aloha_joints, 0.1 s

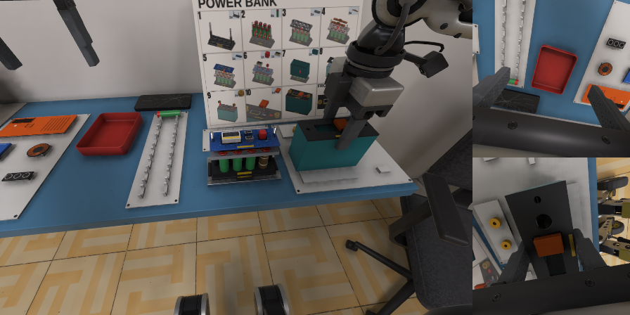R joints 112 58 -98 117 -76 94 -32, 381 -232 88, 1 0 -100, -100 -1 0, 57. L joints 111 44 -81 83 -76 115 -136, 463 250 214, 0 0 -100, 0 100 0, 110. Torso joints 280. Base. Camera 118 -8 328, 67 -7 -74, -11 -99 0
[1.943, 0.763, -1.411, 1.448, -1.333, 2.010, -2.380, 1.00, 1.951, 1.015, -1.716, 2.038, -1.320, 1.642, -0.564, 0.52, 0.280, 0.000, 0.000, 0.000]

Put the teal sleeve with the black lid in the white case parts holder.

[1.943, 0.763, -1.411, 1.447, -1.333, 2.010, -2.380, 1.00, 1.948, 1.015, -1.717, 2.038, -1.322, 1.640, -0.564, 0.65, 0.280, 0.000, 0.000, 0.000]
